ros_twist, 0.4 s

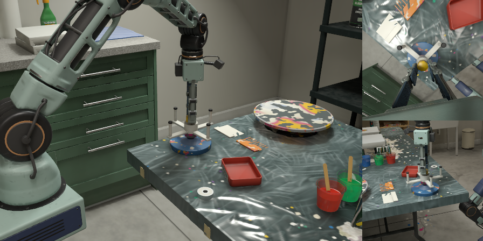R 584 69 114, 0 0 -100, -62 -78 0, 32. Camera -219 -735 592, 63 67 -40, 73 -68 1

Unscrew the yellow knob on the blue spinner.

twist: {linear: {x: 0.001, y: 0.000, z: 0.003}, angular: {x: 0.00, y: 0.00, z: 1.00}}
gripper: {position: 0.045}
